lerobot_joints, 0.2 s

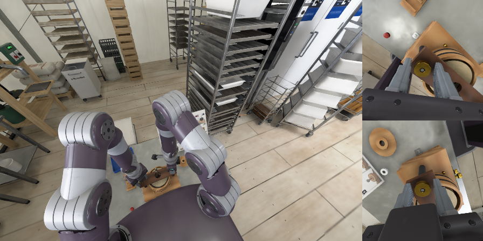R joints -22 32 13 135 86 0 42, 300 -94 211, 0 0 -100, -96 28 0, 40. L joints -22 37 6 138 -70 0 -58, 303 89 210, 0 0 -100, 49 -87 0, 42. Torso joints 859. Base. Camera 16 -32 935, 63 -27 -73, -39 -92 0
{"right_j1.pos": -21.8, "right_j2.pos": 31.8, "right_j3.pos": 13.1, "right_j4.pos": 134.9, "right_j5.pos": 85.9, "right_j6.pos": -0.1, "right_j7.pos": 42.1, "right_grip.pos": 43, "left_j1.pos": -22.3, "left_j2.pos": 36.7, "left_j3.pos": 5.6, "left_j4.pos": 137.7, "left_j5.pos": -70.0, "left_j6.pos": 0.0, "left_j7.pos": -58.0, "left_grip.pos": 44, "t1.pos": 859.5, "forward.pos": 0.0, "left.pos": 0.0, "turn_left.pos": 0.0}

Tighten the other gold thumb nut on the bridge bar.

{"right_j1.pos": -21.7, "right_j2.pos": 31.6, "right_j3.pos": 13.8, "right_j4.pos": 134.4, "right_j5.pos": 71.7, "right_j6.pos": 0.0, "right_j7.pos": 28.7, "right_grip.pos": 42, "left_j1.pos": -21.9, "left_j2.pos": 38.2, "left_j3.pos": 3.1, "left_j4.pos": 138.9, "left_j5.pos": -56.1, "left_j6.pos": -0.2, "left_j7.pos": -44.4, "left_grip.pos": 48, "t1.pos": 859.6, "forward.pos": 0.0, "left.pos": -0.1, "turn_left.pos": 0.0}
